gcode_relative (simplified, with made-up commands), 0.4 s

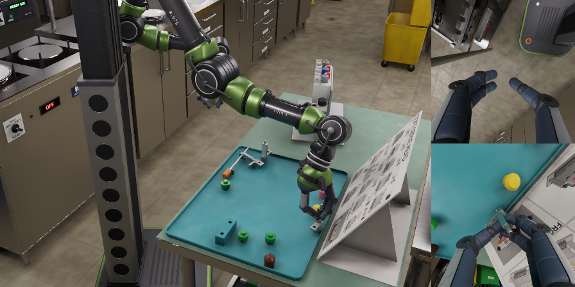R 532 -537 968, 22 -4 -97, 92 33 20, 0, tips 0 -7 145, 12 11 147, -12 0 143. L 250 226 911, 19 1 -98, -98 -4 -19, 20, tips 0 19 145, 12 -18 147, -12 -18 147. Base. Camera 260 -1524 1772, 0 86 -51, 100 0 0

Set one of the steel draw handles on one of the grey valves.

T1 G91 G1 X0.0 Y-0.1 Z6.4
T1 M100 (thumb) 0.0 -1.3 -0.2
T2 G91 G1 X0.0 Y0.0 Z0.0 A0.0 B0.0 C0.0 S20.8
